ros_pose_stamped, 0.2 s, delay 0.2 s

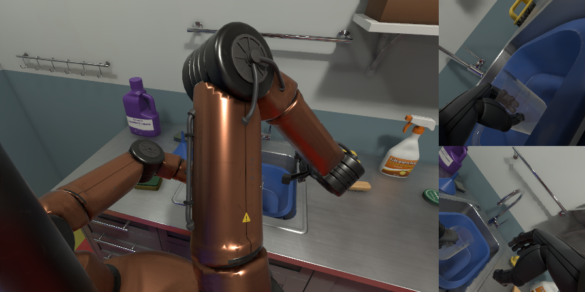R 470 -266 1129, 34 6 -94, 92 18 35, 49, tips 13 8 104, 17 70 105, 4 70 105, -10 70 102. L 579 -121 842, 23 -4 -97, -95 19 -24, 11, tips 13 -27 104, 17 -52 105, 5 -49 105, -11 -49 102. Camera -73 -175 1567, 78 21 -58, 27 -96 1
right_pose: {position: {x: 0.4695, y: -0.2661, z: 1.1290}, orientation: {x: 0.627, y: 0.759, z: 0.136, w: 0.115}}
right_gripper: {position: 0.0492}
right_thumb: {thumb_x: 0.0129, thumb_y: 0.0080, thumb_z: 0.1040}
right_index: {index_x: 0.0173, index_y: 0.0698, index_z: 0.1053}
right_middle: {middle_x: 0.0037, middle_y: 0.0698, middle_z: 0.1052}
right_ring: {ring_x: -0.0105, ring_y: 0.0705, ring_z: 0.1024}
left_pose: {position: {x: 0.5793, y: -0.1212, z: 0.8419}, orientation: {x: -0.629, y: 0.768, z: -0.092, w: 0.078}}
left_gripper: {position: 0.0110}
left_thumb: {thumb_x: 0.0132, thumb_y: -0.0270, thumb_z: 0.1043}
left_index: {index_x: 0.0173, index_y: -0.0521, index_z: 0.1053}
left_middle: {middle_x: 0.0045, middle_y: -0.0492, middle_z: 0.1054}
left_ring: {ring_x: -0.0106, ring_y: -0.0489, ring_z: 0.1016}

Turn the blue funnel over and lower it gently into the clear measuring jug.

right_pose: {position: {x: 0.4690, y: -0.2660, z: 1.1294}, orientation: {x: 0.627, y: 0.759, z: 0.136, w: 0.115}}
right_gripper: {position: 0.0495}
right_thumb: {thumb_x: 0.0130, thumb_y: 0.0083, thumb_z: 0.1040}
right_index: {index_x: 0.0175, index_y: 0.0705, index_z: 0.1050}
right_middle: {middle_x: 0.0036, middle_y: 0.0702, middle_z: 0.1048}
right_ring: {ring_x: -0.0105, ring_y: 0.0707, ring_z: 0.1022}
left_pose: {position: {x: 0.5788, y: -0.1214, z: 0.8422}, orientation: {x: -0.629, y: 0.768, z: -0.092, w: 0.077}}
left_gripper: {position: 0.0424}
left_thumb: {thumb_x: 0.0130, thumb_y: -0.0120, thumb_z: 0.1045}
left_index: {index_x: 0.0173, index_y: -0.0671, index_z: 0.1053}
left_middle: {middle_x: 0.0030, middle_y: -0.0664, middle_z: 0.1055}
left_ring: {ring_x: -0.0106, ring_y: -0.0667, ring_z: 0.1019}
